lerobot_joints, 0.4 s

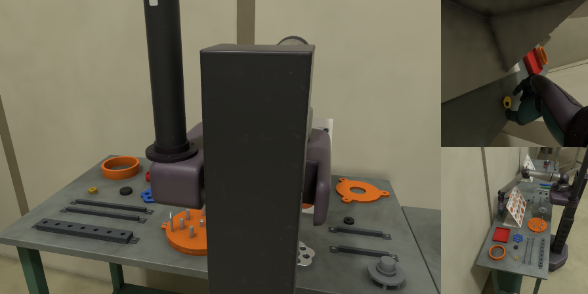R joints 0 89 10 45 36 58 -150, 644 172 31, 26 16 -95, -53 85 0, 22, tips 15 21 125, 15 73 125, 6 44 74, -10 40 66, -21 39 60. Torso joints 914. Base. Camera -558 -82 586, 89 27 -36, 28 -96 -1
{"j1.pos": -0.4, "j2.pos": 89.1, "j3.pos": 10.5, "j4.pos": 45.5, "j5.pos": 35.6, "j6.pos": 57.7, "j7.pos": -149.7, "grip.pos": 23, "thumb_x.pos": 15.0, "thumb_y.pos": 20.9, "thumb_z.pos": 124.6, "index_x.pos": 15.5, "index_y.pos": 72.6, "index_z.pos": 125.2, "middle_x.pos": 6.2, "middle_y.pos": 43.5, "middle_z.pos": 74.3, "ring_x.pos": -9.8, "ring_y.pos": 40.3, "ring_z.pos": 66.1, "little_x.pos": -20.9, "little_y.pos": 39.3, "little_z.pos": 59.7, "t1.pos": 914.4, "forward.pos": 0.0, "left.pos": 0.0, "turn_left.pos": 0.0}

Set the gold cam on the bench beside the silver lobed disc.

{"j1.pos": -0.5, "j2.pos": 91.9, "j3.pos": 10.6, "j4.pos": 42.5, "j5.pos": 35.3, "j6.pos": 57.8, "j7.pos": -149.8, "grip.pos": 23, "thumb_x.pos": 15.0, "thumb_y.pos": 20.9, "thumb_z.pos": 124.6, "index_x.pos": 15.4, "index_y.pos": 72.0, "index_z.pos": 125.2, "middle_x.pos": 6.1, "middle_y.pos": 43.7, "middle_z.pos": 74.1, "ring_x.pos": -9.9, "ring_y.pos": 40.5, "ring_z.pos": 65.3, "little_x.pos": -20.7, "little_y.pos": 39.3, "little_z.pos": 59.7, "t1.pos": 914.5, "forward.pos": 0.0, "left.pos": 0.0, "turn_left.pos": 0.0}
